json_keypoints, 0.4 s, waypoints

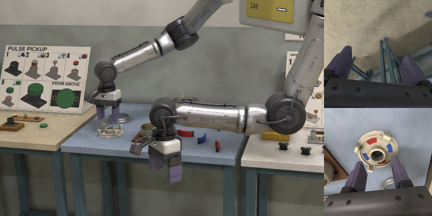R 365 -590 68, 0 0 -100, 63 -78 0, 50. L 449 -1 81, 0 0 -100, 0 -100 0, 94. Camera 1120 1227 710, -46 -84 -30, -87 49 -3
{"right": {"points": [365.1, -590.1, 188.3, 343.2, -562.8, 68.3, 387.2, -616.9, 68.3]}, "left": {"points": [448.9, -0.6, 201.4, 449.0, -57.7, 81.4, 449.0, 56.3, 81.4]}}

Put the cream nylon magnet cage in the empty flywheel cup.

{"right": {"points": [363.7, -589.2, 140.6, 341.3, -562.4, 20.6, 386.3, -615.8, 20.5]}, "left": {"points": [448.5, -0.2, 201.1, 448.6, -57.2, 81.1, 448.5, 56.8, 81.1]}}
